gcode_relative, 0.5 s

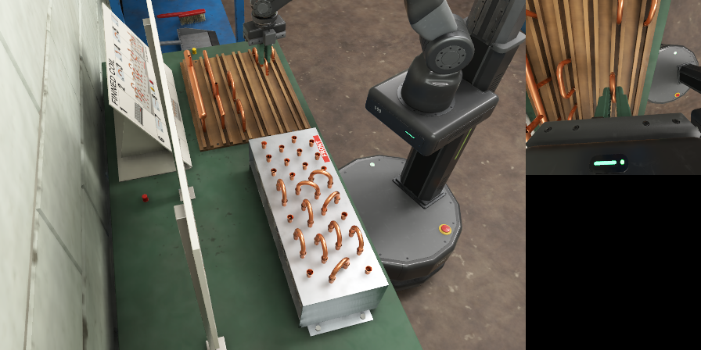R 390 -353 106, -1 0 -100, -97 23 1, 9. Base. Camera 1034 532 926, -37 -50 -78, -81 58 1

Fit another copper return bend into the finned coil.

G91 G1 X51.0 Y106.0 Z33.4 A0.5 B-0.4 C14.6 S0.0
